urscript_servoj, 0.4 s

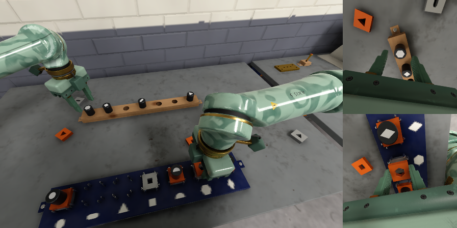R joints 99 30 -93 136 -128 107 151, 316 -85 63, 1 1 -100, -98 -20 -1, 39. L joints 96 53 -83 91 126 -114 -33, 539 321 84, 0 -1 -100, 95 -31 0, 52. Torso joints 270. Base. Head 0 49. Camera 173 1 442, 66 0 -75, 0 -100 0
servoj([1.7265, 0.5159, -1.6180, 2.3804, -2.2334, 1.8690, 2.6406]) # right
rq_move(165) # right
servoj([1.6798, 0.9335, -1.4539, 1.5931, 2.1942, -1.9867, -0.5779]) # left
rq_move(134) # left
set_torso([0.270])
set_base([0.000, 0.000, 0.0000])
set_head([0.0013, 0.8514])

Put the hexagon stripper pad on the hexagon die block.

servoj([1.7214, 0.5196, -1.6226, 2.3815, -2.2410, 1.8638, 2.6398]) # right
rq_move(184) # right
servoj([1.6747, 0.9332, -1.4542, 1.5991, 2.1791, -1.9784, -0.5732]) # left
set_base([0.000, 0.000, -0.0001])
set_head([0.0039, 0.8507])
